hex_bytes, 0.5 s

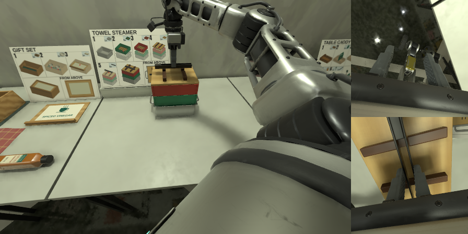R -9 212 546, 0 100 0, -9 0 100, 17. L -390 226 -29, 0 100 0, 60 0 80, 55. Base. Head -40 46. Camera 458, 0 72 70, 100 0 0

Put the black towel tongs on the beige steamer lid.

7FE80184B800800800E5D8008008008008008007FF800800800800800
